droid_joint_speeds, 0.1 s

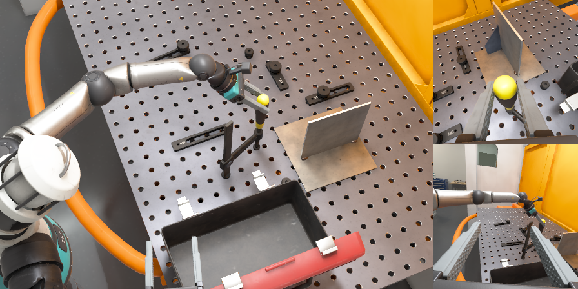R joints 24 40 32 126 -57 85 -19, 300 -168 1314, 29 96 -7, 96 -29 1, 80. L joints 85 35 -77 53 -95 49 -6, 692 211 1120, 68 -27 -68, -37 -93 0, 33. Torso joints 325. Camera 206 -633 2441, 20 49 -85, 93 -37 0

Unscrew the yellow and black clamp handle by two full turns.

[0.00, 0.00, -0.01, 0.01, 0.00, -0.01, 0.00, 0.00, 0.19, -0.10, -0.43, 0.45, -1.24, 0.25, 2.23, 0.69, 0.000]
